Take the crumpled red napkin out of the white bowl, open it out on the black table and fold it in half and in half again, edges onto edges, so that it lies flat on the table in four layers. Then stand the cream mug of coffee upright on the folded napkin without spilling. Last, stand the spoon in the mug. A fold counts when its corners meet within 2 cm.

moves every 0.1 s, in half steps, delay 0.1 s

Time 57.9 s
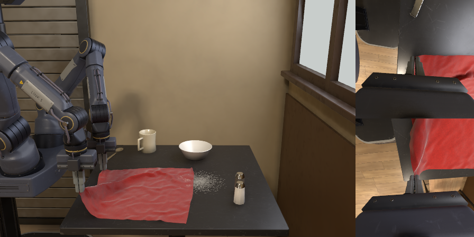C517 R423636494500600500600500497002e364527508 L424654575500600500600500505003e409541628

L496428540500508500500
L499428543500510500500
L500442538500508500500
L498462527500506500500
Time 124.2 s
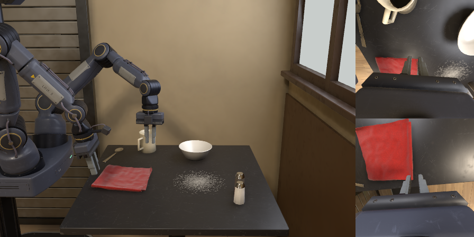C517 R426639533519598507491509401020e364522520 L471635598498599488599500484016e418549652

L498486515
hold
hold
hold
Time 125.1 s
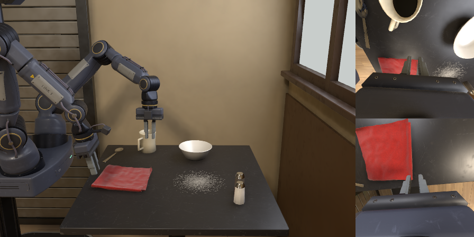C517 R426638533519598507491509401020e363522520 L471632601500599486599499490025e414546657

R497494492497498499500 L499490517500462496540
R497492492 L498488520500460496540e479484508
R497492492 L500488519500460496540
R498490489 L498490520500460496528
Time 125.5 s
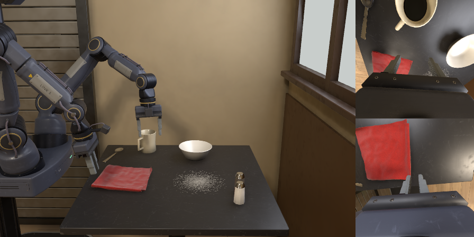C517 R426637531519598506492508401020e362523519 L470630605506599486599496516082e410542658

R497490488 L497488518500462496500
R495490489 L497488518499462494500
R497488488498500501500 L498488520499462494500
R496488486 L499488522500462496500
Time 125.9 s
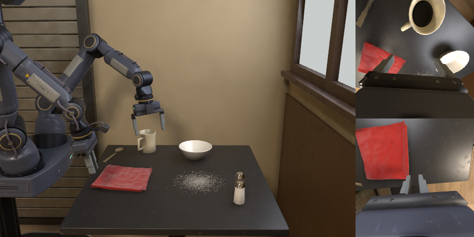C517 R426636529519598506491508401020e359523518 L470628609513598488590493543110e405538659

R496488486498498501500 L498490520500462496500
R495488484 L498488520500462496500
R497486483 L498488520500462496500
R497484483497500499500 L499488522499462494500
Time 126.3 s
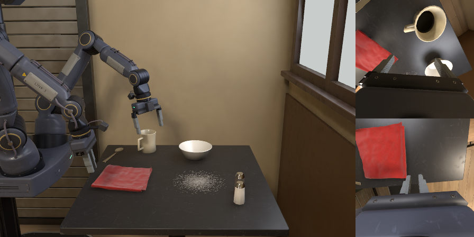C517 R425633526518598505492507401020e357523516 L470626613519598492575491566110e401535658

R497484483 L497490521499462494500
R497486483497498499500 L497490521500462496500
R497486483 L498488520498460497500
R495486484 L497490521498460497500
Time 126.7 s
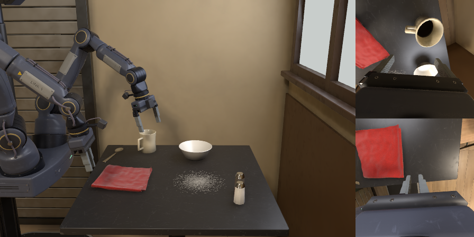C517 R425630522519598504493505400020e353523515 L470624617524597497554489584110e397532656

R497486483 L494490520500460496500
R497486483498498501500 L493492516500462496500
R496484482 L495496515500462496500
R494486483 L496498512500462496500
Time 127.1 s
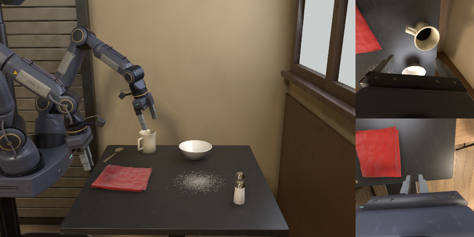C517 R425628519518598504494505400020e351523514 L470622621527596504528489595110e394530654

R497486483497500499500 L494500509499462494500
R497486483 L494500506499462494500
R497484483 L494500506500462496500
R496486482498498501500 L494500506500460496500
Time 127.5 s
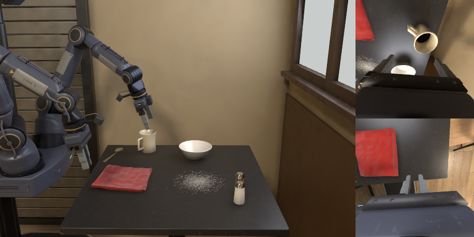C517 R424625515518598502494504400020e348524513 L469622623529595510501489599110e392529651

R497486483 L494500506500462496500
R497486483 L494500506500460496500
R496486486 L494500506500462496500
R496486486497498499500 L494500506499462494500
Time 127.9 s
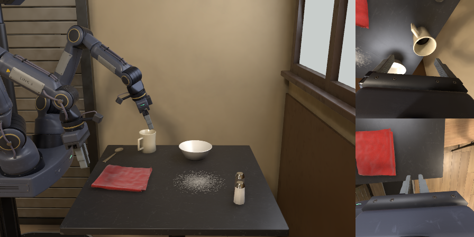C517 R424622511518598502495503400020e346524512 L468622624527594518472490596110e393528646

R496486486 L493500507499462494500
R496488486 L492500505500462496500
R497490488498500501500 L492502505498462497500
R497490488 L493502504498460497500
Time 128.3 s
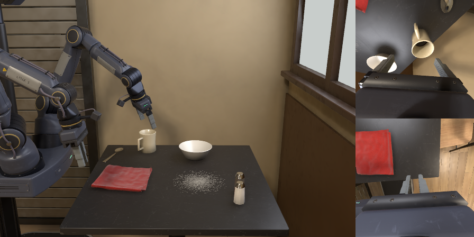C517 R423620508518598501496502400020e344525512 L467623625525594525448492585110e393528642

R496490490 L493502504499460494500
R496490490 L492502505500462496500
R497490492 L492502505500462496500
R497492492 L493502504500462496500
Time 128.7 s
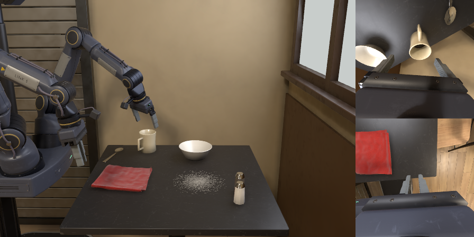C517 R423618506517598500496501400020e343525511 L466623625520593530426495567110e393529638

R497494492498498501500 L493502504499462494500
R497494495 L494504506499462494500
R498494497 L494506506500462496500
R498494497499500498500 L495518510498468497500
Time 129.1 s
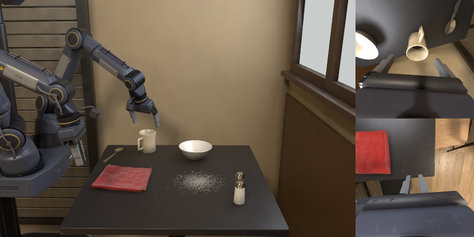C517 R423617504517599500497500400020e342525511 L465624626515593534410498544110e395530634

R498494497 L493534516499476498500
L497542521499488498500e521512499
R499496498 L500542519e520512502
L500526512e513508502
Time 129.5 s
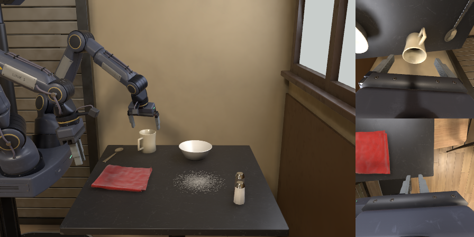C517 R422616503518598500497500400020e341525511 L464630629510593536404500527110e398532632

Le504504500
hold
L498498501
L499502503
L501516509
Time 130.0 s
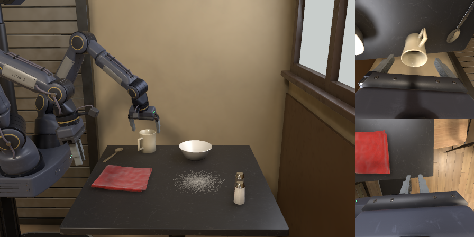C517 R423616503518598500497500400020e341525511 L464633630510593536404500528110e399533632

L502534515
L504550521
L505554523
L504548521
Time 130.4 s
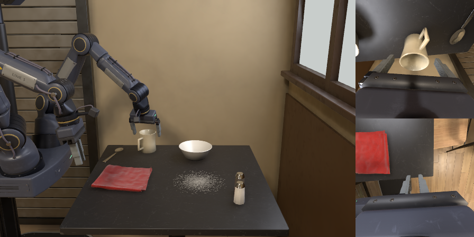C517 R423616503518598500497500400020e342525511 L465640633510593536404500527110e402535631

L503538517
L501520509
hold
hold
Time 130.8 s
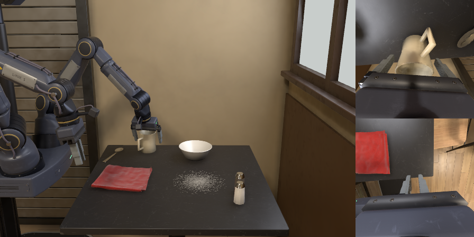C517 R423616503518598500497500400020e341525511 L466648636510593536404500528110e406538631

L498498501500500500460
L498498501500500500460
L498498501500500500460
hold
L498500501500500500460
